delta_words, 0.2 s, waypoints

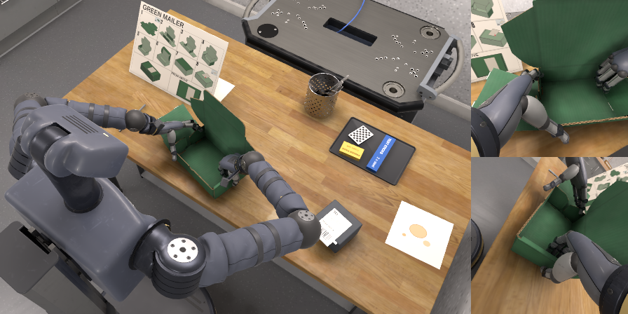R -17 1282 755, 4 100 -4, -66 6 75, 32, tips 15 25 124, 21 70 125, 4 74 125, -12 72 121, -28 71 110. L -175 1257 876, 43 83 -37, -60 -4 -80, 96, tips 20 22 119, 22 -130 107, 3 -132 108, -12 -130 104, -31 -125 84. Base. Camera 2063, 0 83 55, 100 0 0

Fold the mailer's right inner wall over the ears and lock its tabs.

R right 4 down 6 near 3 tipaway 0 close 7t500504499i500496499m500497500r500500500l500497500 L right 1 down 3 near 1 tipnear 1t498498501i494499498m506505503r500500500l500499499 B500500500
